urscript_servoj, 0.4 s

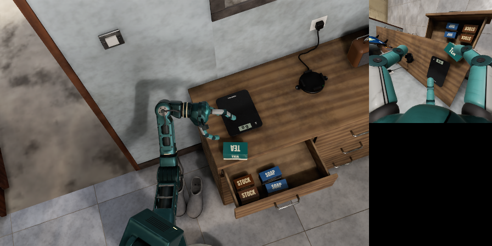R joints 18 55 75 -89 -96 -130, 501 -356 1129, -26 -66 -71, 26 66 -71, 105, tips 0 -61 152, 53 31 153, -53 31 153. Torso joints 633. Camera -188 -184 2588, 45 -2 -89, -30 -95 -13
servoj([0.3057, 0.9628, 1.3102, -1.5454, -1.6800, -2.2707])
rq_move(73)
set_thumb([0.000, -0.061, 0.152])
set_index([0.053, 0.031, 0.153])
set_middle([-0.053, 0.031, 0.153])
set_torso([0.633])

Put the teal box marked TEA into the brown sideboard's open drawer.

servoj([0.3060, 0.9707, 1.3090, -1.5459, -1.6804, -2.2778])
rq_move(72)
set_index([0.053, 0.030, 0.153])
set_middle([-0.053, 0.030, 0.153])
set_torso([0.589])
